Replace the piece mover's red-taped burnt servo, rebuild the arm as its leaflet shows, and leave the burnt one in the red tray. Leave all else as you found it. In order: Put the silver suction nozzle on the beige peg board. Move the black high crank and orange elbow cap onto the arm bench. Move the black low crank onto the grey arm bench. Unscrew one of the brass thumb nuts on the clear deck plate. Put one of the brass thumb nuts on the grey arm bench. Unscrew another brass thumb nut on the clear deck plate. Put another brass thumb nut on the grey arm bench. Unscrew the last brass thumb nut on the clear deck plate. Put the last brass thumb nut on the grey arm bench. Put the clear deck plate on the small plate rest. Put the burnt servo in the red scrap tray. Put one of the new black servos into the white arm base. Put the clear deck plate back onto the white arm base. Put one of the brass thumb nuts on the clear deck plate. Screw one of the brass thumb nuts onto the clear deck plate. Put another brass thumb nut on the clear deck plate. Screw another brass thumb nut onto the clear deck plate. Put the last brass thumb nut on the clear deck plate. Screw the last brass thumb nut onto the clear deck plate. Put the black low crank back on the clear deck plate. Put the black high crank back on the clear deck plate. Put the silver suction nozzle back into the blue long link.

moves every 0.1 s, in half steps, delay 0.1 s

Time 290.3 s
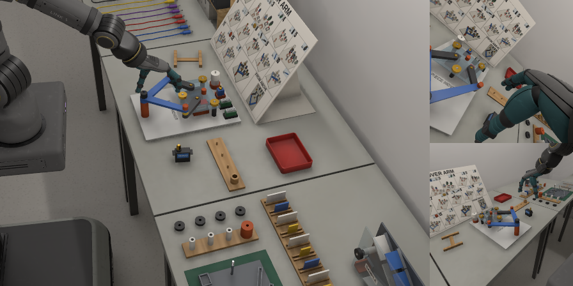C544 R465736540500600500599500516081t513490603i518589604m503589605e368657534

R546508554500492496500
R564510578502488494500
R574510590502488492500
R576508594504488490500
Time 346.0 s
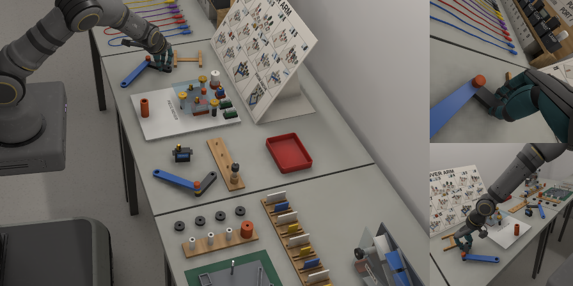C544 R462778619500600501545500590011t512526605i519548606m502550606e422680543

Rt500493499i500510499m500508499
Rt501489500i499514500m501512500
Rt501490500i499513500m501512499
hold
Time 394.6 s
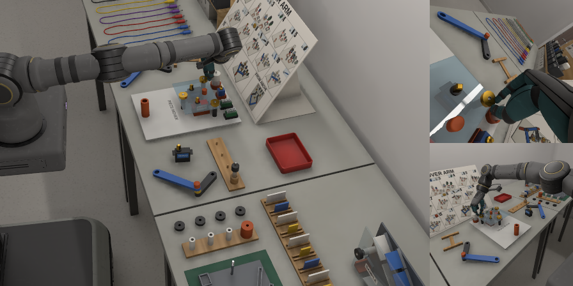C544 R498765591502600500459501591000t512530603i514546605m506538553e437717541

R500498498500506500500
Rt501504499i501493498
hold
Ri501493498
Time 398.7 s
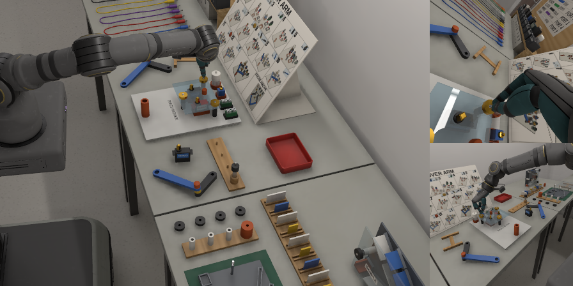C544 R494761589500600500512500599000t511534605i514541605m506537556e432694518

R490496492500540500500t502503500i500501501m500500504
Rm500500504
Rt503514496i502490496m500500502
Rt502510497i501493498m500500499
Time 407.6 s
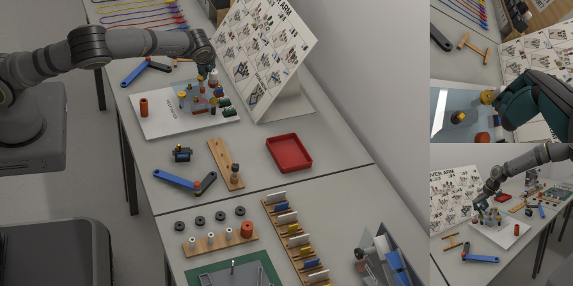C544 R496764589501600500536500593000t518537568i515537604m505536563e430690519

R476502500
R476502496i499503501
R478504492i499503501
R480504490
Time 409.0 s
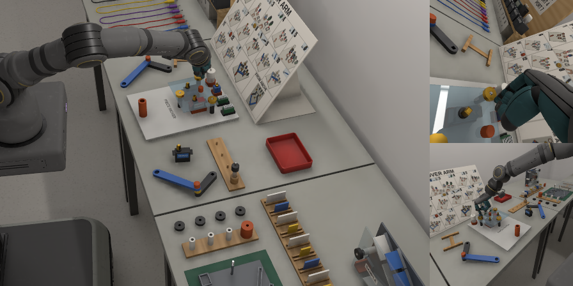C544 R493763588501600500536499593000t518537568i513548607m505536563e428688517

R494488504i502487496
R490482506i502487496
R488480506i502488496
R492484502i501496498
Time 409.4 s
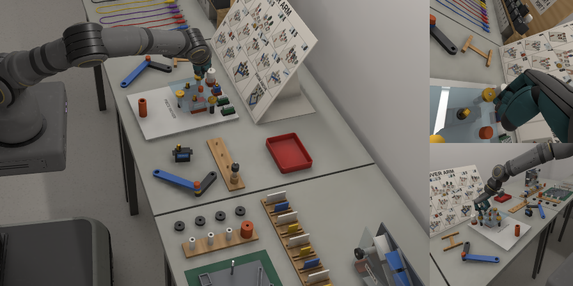C544 R493762588500600500535500593000t518537568i514540604m505536563e428687517

R498492500i500501500
R500496500i499503501
Ri499505502
hold
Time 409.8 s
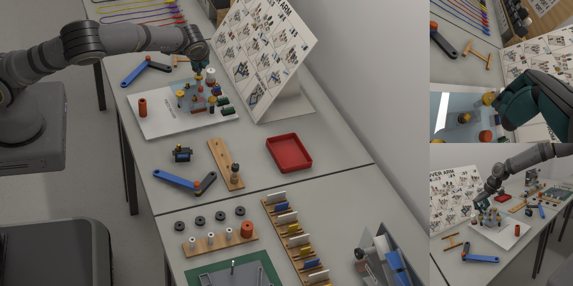C544 R492761589500600500535500594000t518537568i515537603m505536563e427686518

Ri500501501
Ri500501500
hold
hold
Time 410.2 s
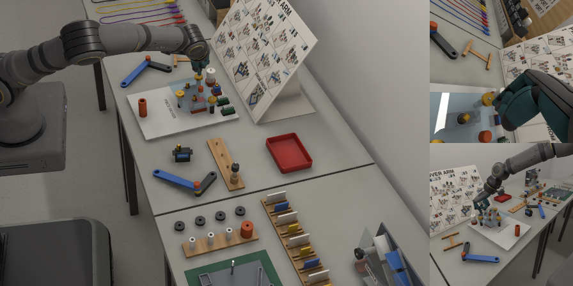C544 R492761589500600500535500594000t518537568i515539604m505536563e428686518

R502502500
R504504502i500501500
R506508504
R506510506i500501500
Ri499503501
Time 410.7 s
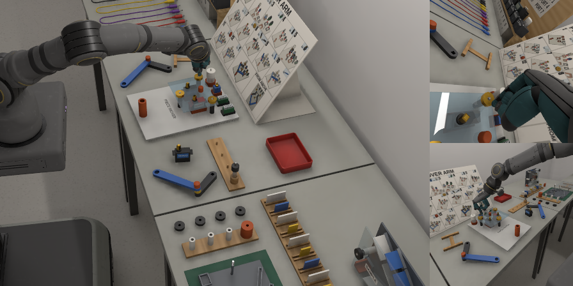C544 R492761589500600500535500594000t518537568i515537604m505536563e428687518

R500508502
R500506500i499504501
R500508500i500501500
R500508500i500501500
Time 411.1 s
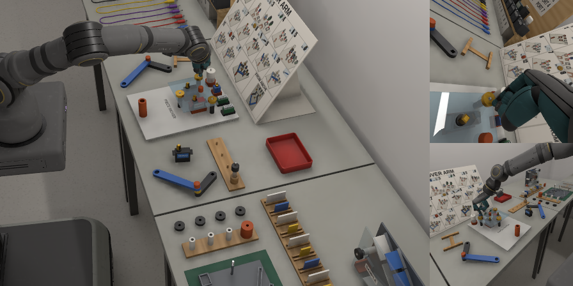C544 R493763590500600500535500594000t518537568i515539604m505536563e429688519

R500508500
R500508500i500501500
R500508500
R500500498i500501500
R500498498
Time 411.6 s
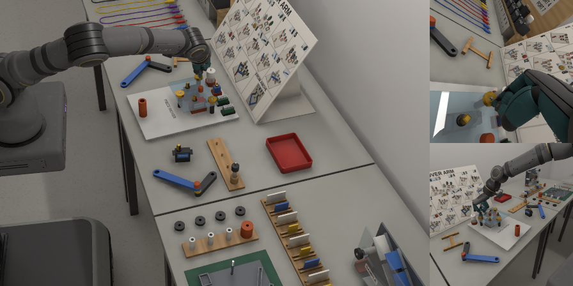C544 R493764590500600500535500594000t518536568i515537603m505536563e429688519

hold
Ri499502501
hold
Ri499504501
Ri499505501
R500502500
Ri499505502
R502502502
R504502506
R506504512i499505501
R504502514i499505501
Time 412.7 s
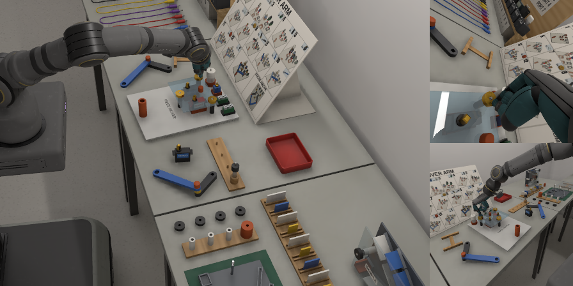C544 R493763590500600500535500594000t518537568i515539604m505536563e429688519

R502502516i499504501
R498502516i499507503
R494504514i499505502
R490504510i499506502
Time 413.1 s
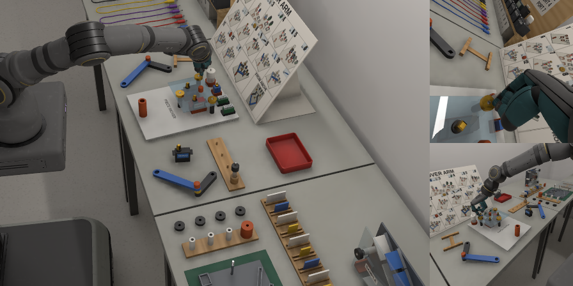C544 R493763592500600500535500594000t518537568i515539604m505536563e430689521

R488504508i499504501
R484502506i499505502
R484504502
R484504498
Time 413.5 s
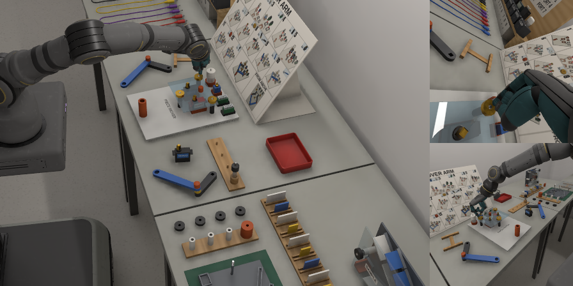C544 R492763594500600500535500594000t518537568i514541604m505536563e429688521

R486504494
R488502490i499503501
R490502486i500499500
R492502484i500497499
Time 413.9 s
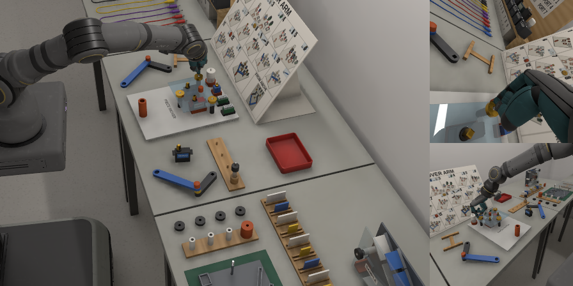C544 R490763593501600500535500594000t518537568i513547606m505536563e428687520

R498502482i501494498
R500502482i501491498
R500498498500500500500i502488497
Ri502486496
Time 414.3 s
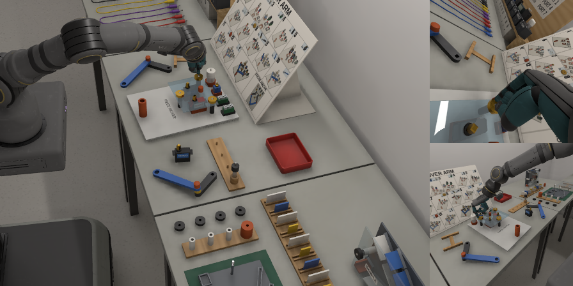C544 R489763591501600500535499594000t518537568i512553607m505536563e428686519

Ri502484496
Ri502485496
Ri503485495
Ri503484495
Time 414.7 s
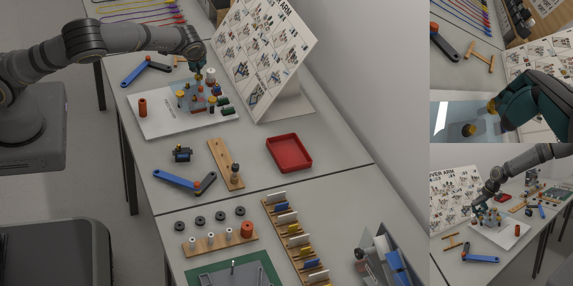C544 R490763592501600501535499594000t518537568i513549607m505536563e428686519

Ri503483495
R498496498i503482494
R500490500
R502484498
R506480498i498500500
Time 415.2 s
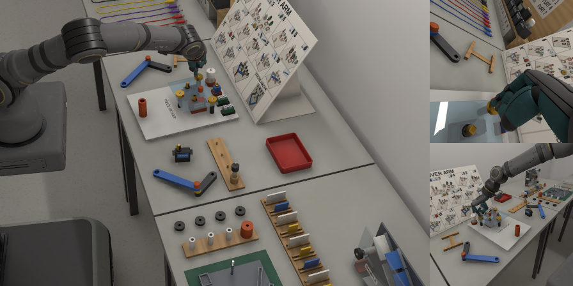C544 R489763592501600500535499594000t518537568i517535603m505536563e428686519

R506478494i498504501
R504476490i498503501
R504480490i499503501
Ri500501501
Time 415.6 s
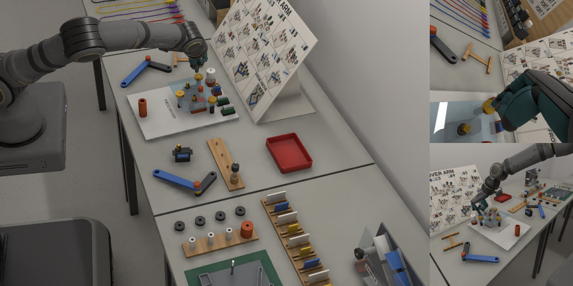C544 R490760592501600500535499594000t518536568i516537603m505536563e427685519

Ri500501500
Ri499502501
Ri499503501
Ri499502501
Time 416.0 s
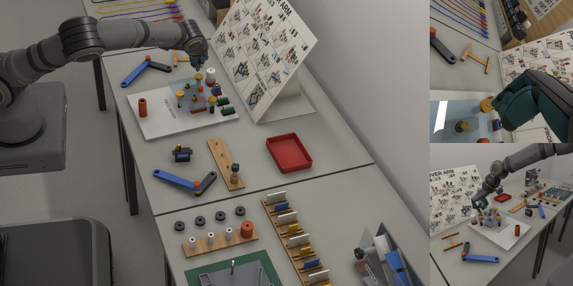C544 R491758591501600500535499594000t518537568i515538604m505536563e427685519

hold
Rt500501503i499504501m500500501
Rt499497519i499518504m500502513
Rt497480534i500535503m499512530
Rt495459533i502543500m498538540
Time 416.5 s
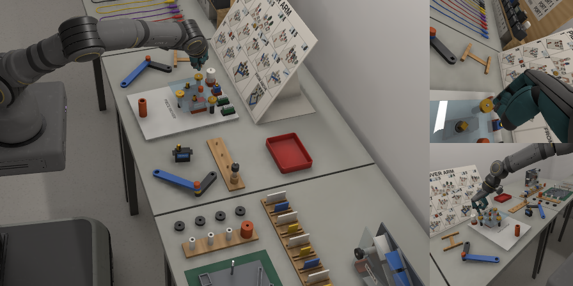C544 R491758591501600500535499594000t517537577i514548607m505536569e427685519

Rt496456520i503531498m499550530
Rt498467505i504516498m500543514
Rt500486498i503510497
Rt500494498m500509499
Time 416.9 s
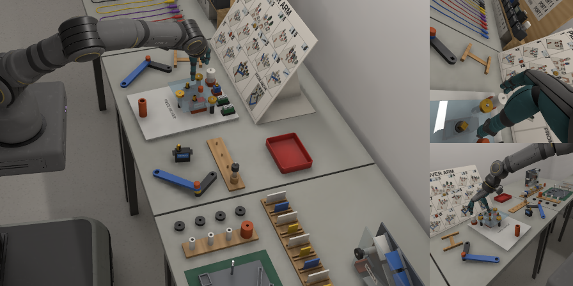C544 R491758591501600500535499594079t513493604i517584606m504584606e427685519

hold
R500500500500502500500t499505501i500496501m500498500
R500500498500514500500t500512501i500489501m500492500
R500500498500530500500t500516501i500484501m500488500
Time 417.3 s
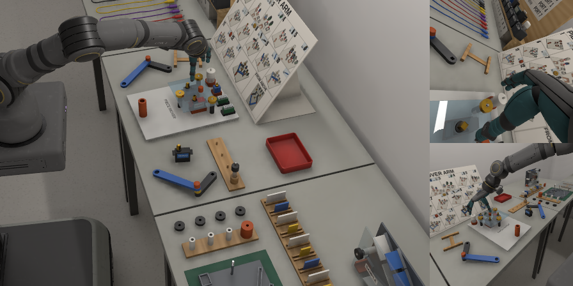C544 R491758591501600500537499593078t513495604i518584605m504587605e427685519

R500500498500542500500t500513500i500488500m500488500
R500500500500550500500t500512500i500489500m500488500
R500502498500552500500t500507500i500489500m500488500
R500502498500554500500t500508500i500495500m500488500
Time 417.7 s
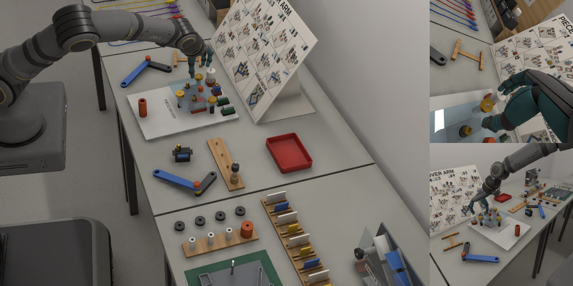C544 R491759591500600500554500584051t513509604i518570605m504573605e424680522

R500500498502554500500i500495500m500495500
R502500498502554500500t500501500i500499500m500498500
R502500500500552500500t500504500i500495500m500500499
R502500500500552498500t499500500i500498500m500498500
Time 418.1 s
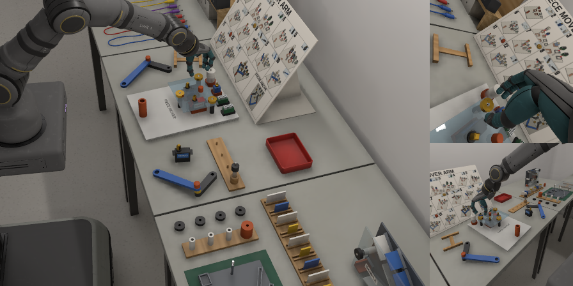C544 R491759591500600501576500565039t513514604i518565605m504566605e418674531

R500498500500552498500t500503500i500498500
R500498500500554498500t500509499i500494499m500496500
R500498500500554500500t500501500i500501500m500499500
R502500500500554500500t500499500
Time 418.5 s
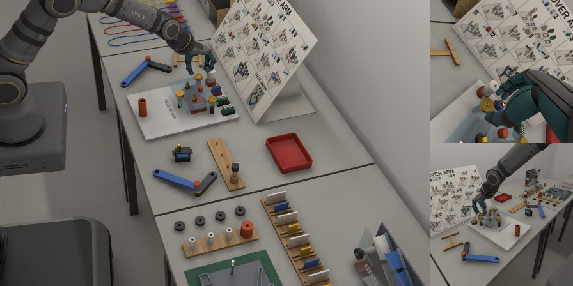C544 R491760591500600501591500542030t513519604i518560605m504563605e411671542

R502498500500554500500
R502500500500554498500
R500500500500554498500
R500500498500554498500
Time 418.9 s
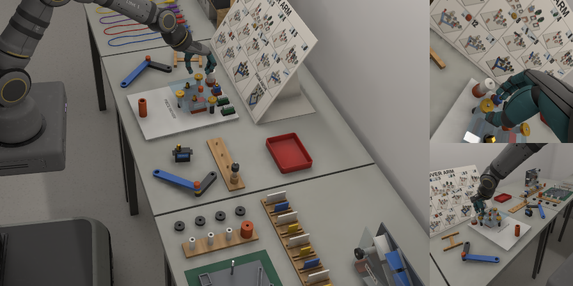C544 R491760591500600501599500515035t513516604i518563605m504563605e406671554

R502500498500554498500
R502500498500554500500
R502502498500552500500
R500502500500552500500
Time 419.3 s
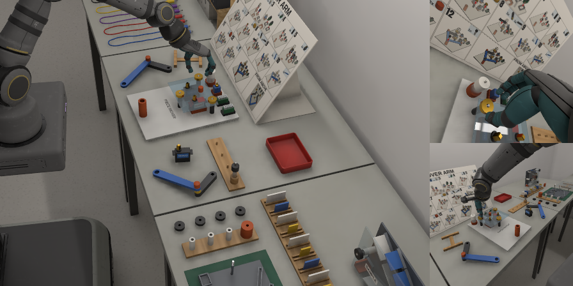C544 R491760591501600501599500483035t513516604i518563605m504563605e401676564

R500502500500552500500
R500502500500554500500
R500502498500554500500
R500502498500552500500
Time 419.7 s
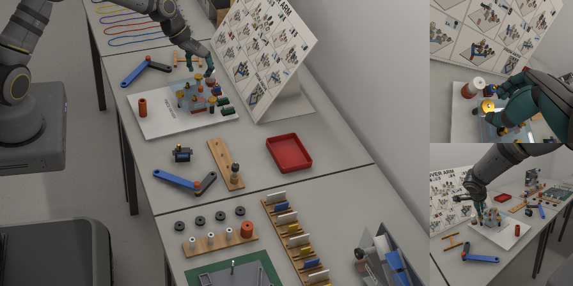C544 R491760591501600501591500460035t513516604i518563605m504563605e401679568

R500502498500538500500
hold
hold
hold
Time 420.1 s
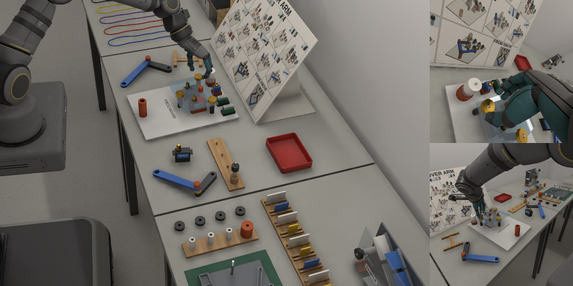C544 R491761591501600501582500442035t513516604i518563605m504563605e402683572

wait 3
R500502498
R500506498
R500510498
R500514500498502502500
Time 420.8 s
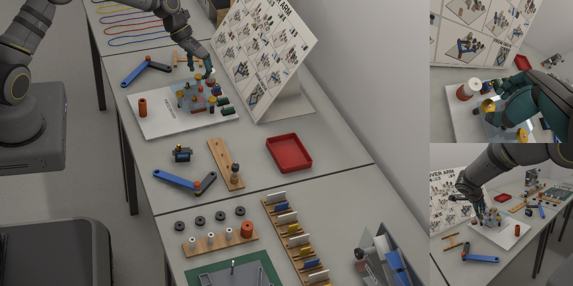C544 R491762591501600501581500442035t513516604i518563605m504563605e402684572

R500516500
R500514500
R500514498
R500512498
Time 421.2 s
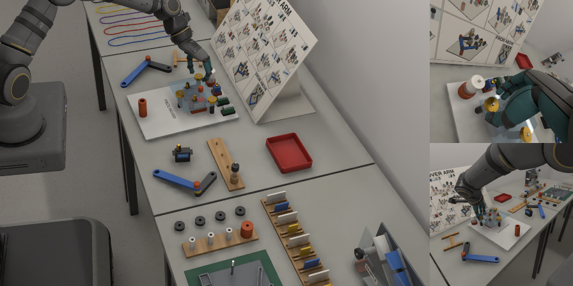C544 R491764591500600500581500441035t513516604i518563605m504563605e403686573

R500512498
hold
hold
R500502498
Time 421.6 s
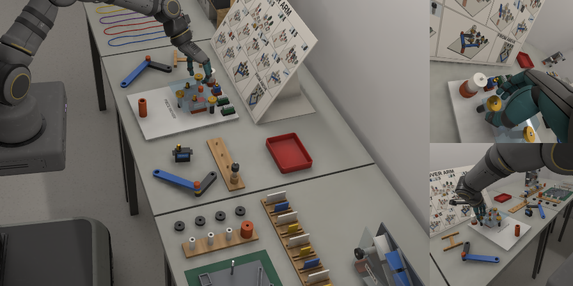C544 R491766591500600500581500441035t513516604i518563605m504563605e403686574

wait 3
Rt500501500i500498500m500498500
Rt500505500i500495500m500495500
hold
Ri500495500m500495500
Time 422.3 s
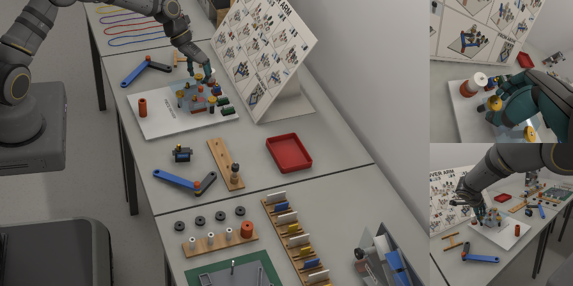C544 R490766591500600500581500441030t513518604i518561605m504561605e403686574

Rt500504500i500495500m500495500
Ri500495500m500495500
Rt500499500i500494500m500495500
Ri500499500m500495500
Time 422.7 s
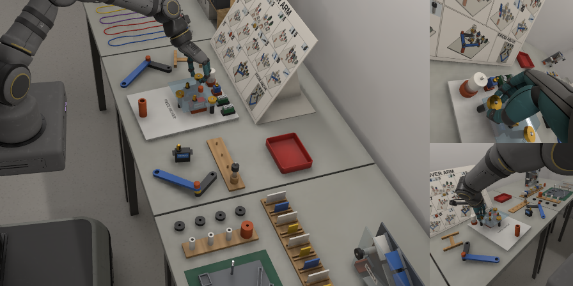C544 R490766591500600500581500441022t513521605i518557606m504555605e403686574

Rm500495500
Rm500495500
R500500500t500503499i500496499m500499499
Rt501509498i499492498m500498498
Rt501515497i499488497m500496498
Rt502516496i499487496m500495498
hold
Rt503515496i499487496m500494498
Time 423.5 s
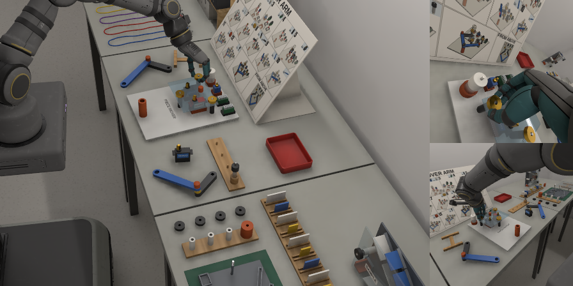C544 R491766591500600500581500441018t512522604i518555606m503550605e403686574

hold
R500500500500498500500
R500500500500490500500
R500500500500480500500
R500500500500462500500
R500500500502446500500
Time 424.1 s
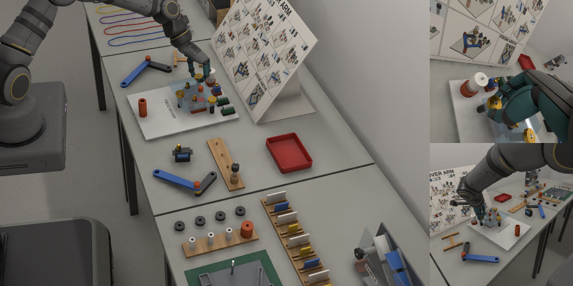C544 R491766591500600499586499448017t512522604i517554606m503550605e403685573

R500500500502434500500
R502500500500428500500
R502500502500426502500
R502500502500426502500t497515496m501498499
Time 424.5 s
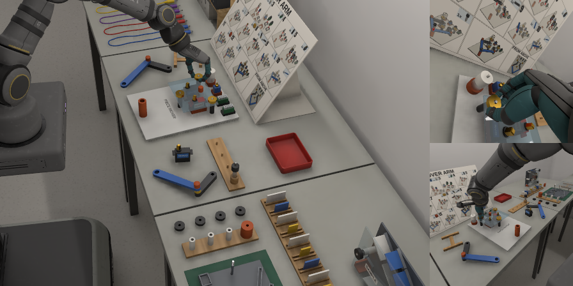C544 R491766591500600500597500476016t516522604i517554606m503548605e402680569

R502500504500432500500
R502500504502444500500
R502500504502462500500t494515495
R500500504502478500500
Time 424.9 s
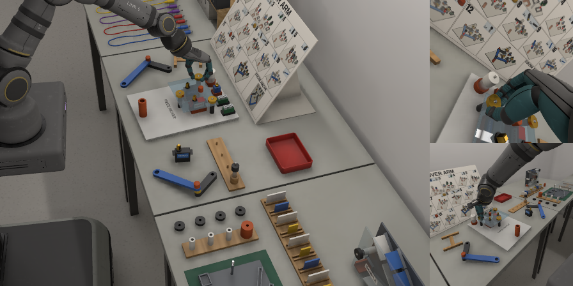C544 R491766591500600500600500509017t516523604i516555606m504548605e405675560

hold
hold
hold
R500500502500488500500
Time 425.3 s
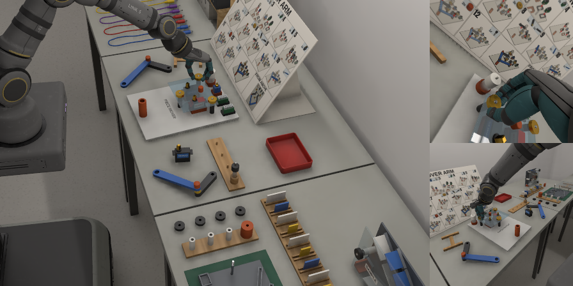C544 R491766591500600500599500515017t514523604i517555606m504549605e407674557

R500500502500476500500t495515496
R502502502500456500500
R502502502500442502500
R502502502500432502500
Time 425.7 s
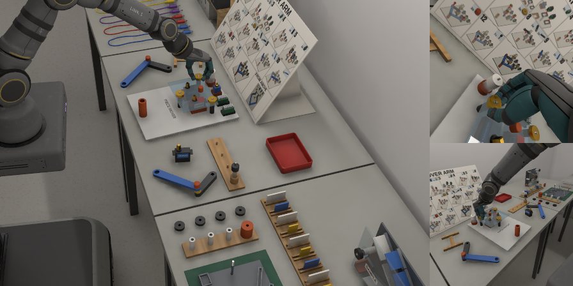C544 R491766591500600500596500528017t513522604i517554606m504550605e409674554

R500502502500426500500
R500502502500424500500
R500502502502426500500
R502500500502434500500
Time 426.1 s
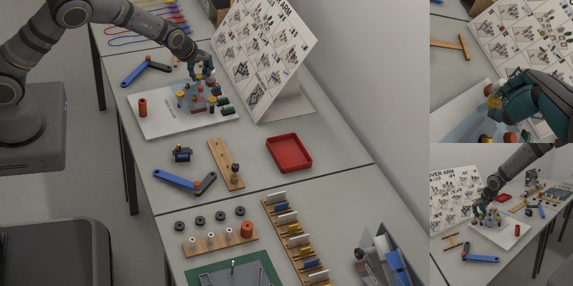C544 R491766592500600499576501565017t512523604i517554606m504550605e420676534

R502500500504448500500
R500500500502466500500
hold
hold
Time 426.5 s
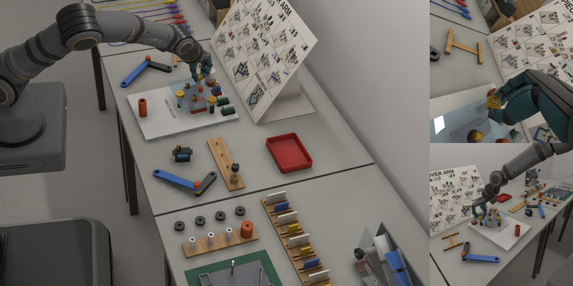C544 R491766592500600500560500580017t510522604i517554605m504550605e425681525

hold
hold
R500500498500488502500
R500500500500474502500t501515495i500488496
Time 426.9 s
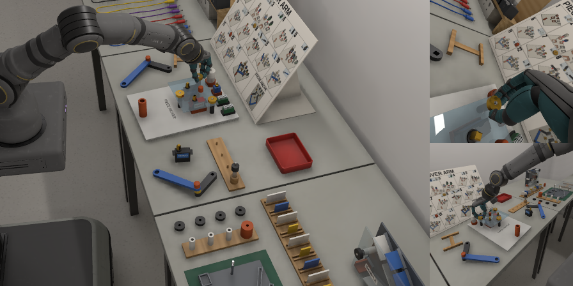C544 R491766592500600500558500581017t509522604i517553605m504550605e426682524

R500500500500456500500
R500500500500442500500
R500500500502432500500
R500500500502428500500t502515496
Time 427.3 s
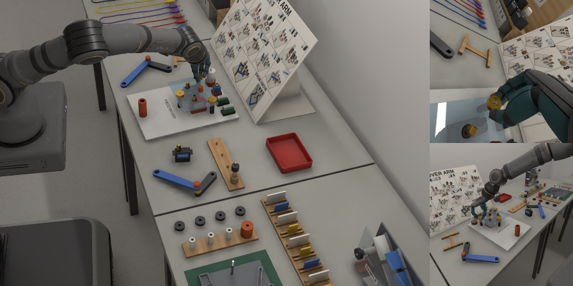C544 R491766592500600499540501592017t509522604i518553605m504550605e429688520

R500500500502426500500
R500500500500428500500
R498500500500436500500t504515496
R498500498500450500500
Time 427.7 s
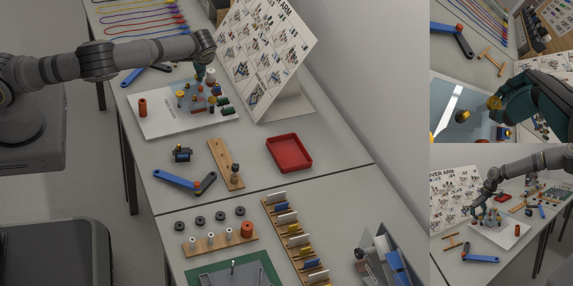C544 R491766592500600500503500600017t509522604i518553605m504550605e434699518

R498500498500468500500
hold
hold
hold
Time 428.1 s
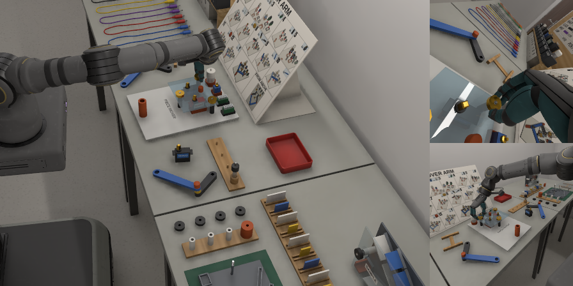C544 R491766592500600500485500599017t510522604i518553605m504550605e436704521

hold
R500498498
hold
Rt504516496m500497499
hold
Rt504513497i500490497
Rt501505499i500496499m500499500
Rt500499500i499500500m501500500
Rt499499500i499501500m500501500
Rt500498500i500501500m500502500
Rt500498500i500502500m500502500
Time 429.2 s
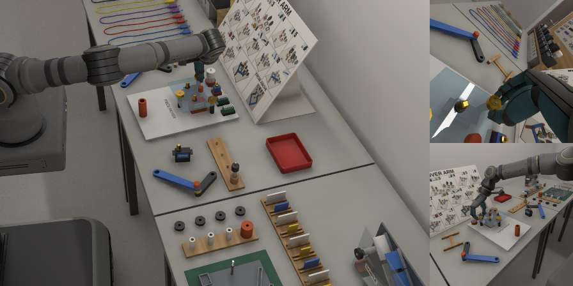C544 R491766592500600500484500599022t510520604i518556606m504552606e436704521

Rt500495500i500505500m500505500
Rt501493500i500509499m500513499
Rt502496500i500506499
Rm500507500
hold
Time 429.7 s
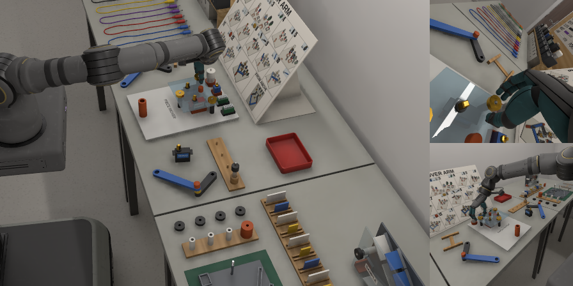C544 R491766592500600500484500599036t512515604i518563605m504563605e436704521

R500496500
R500492500
R500486500500512500500
R500484498500530500500
R500486498500556500500
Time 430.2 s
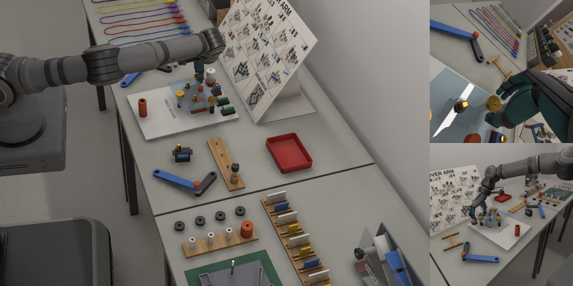C544 R491765592500600500485500599036t512515604i518563605m504563605e436704521

R500490496500580500500
R500494496500598500500
R500498496500608500500
R498500496500610500500
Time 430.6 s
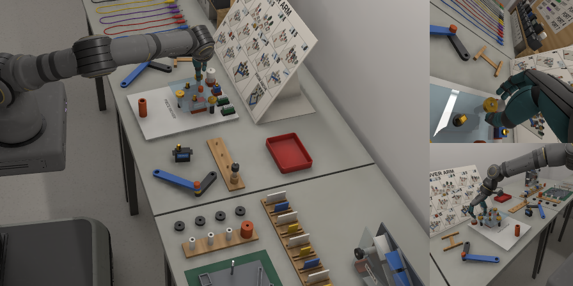C544 R491763592500600499520501598036t512515604i518563605m504563605e432694518

R498502496502612500500
R500500494502612498500
R502496494502612498500
R502490496500612496500
